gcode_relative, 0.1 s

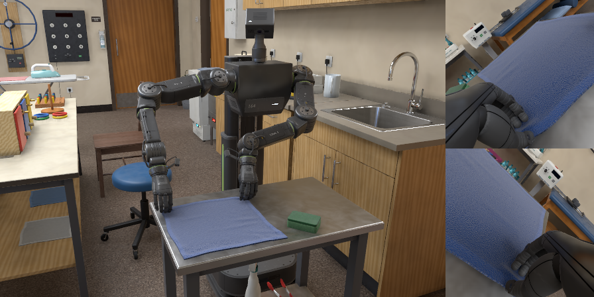R 457 -536 814, 0 0 -100, 100 0 0, 14, tips 12 25 105, 18 52 105, 3 52 105, -10 52 102, -23 52 92. L 462 -255 814, -3 -14 -99, -97 25 0, 13, tips 13 -26 104, 18 -52 105, 4 -51 104, -10 -51 102, -23 -52 92. Camera 1620 -768 1420, -89 33 -32, 35 94 0

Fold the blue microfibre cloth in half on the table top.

T1 G91 G1 X0.0 Y0.0 Z0.0 A0.0 B0.0 C0.0 S4.2
T1 M100 (thumb) -0.2 2.2 0.1
T1 M100 (index) 0.0 -1.5 0.1
T1 M100 (middle) 0.0 -2.3 -0.7
T1 M100 (ring) 0.0 -1.4 0.0
T1 M100 (little) 0.0 -1.8 0.0
T2 G91 G1 X0.0 Y0.0 Z0.0 A0.0 B0.0 C0.0 S5.6
T2 M100 (thumb) 0.1 -2.0 0.1
T2 M100 (index) 0.0 1.6 0.0
T2 M100 (ring) 0.0 1.7 0.0
T2 M100 (little) 0.0 1.8 0.0
